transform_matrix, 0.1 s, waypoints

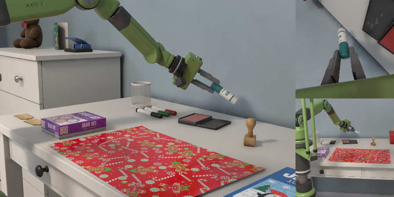R 679 288 124, 87 12 -48, -49 19 -85, 23. Camera 549 -886 306, -8 98 -19, 100 8 0
matrix: 0.014 -0.493 0.870 0.679 -0.975 0.185 0.121 0.288 -0.221 -0.850 -0.479 0.124; gripper: 0.023

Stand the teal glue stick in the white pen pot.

matrix: 0.071 -0.564 0.823 0.654 -0.930 0.261 0.259 0.344 -0.361 -0.784 -0.506 0.149; gripper: 0.000
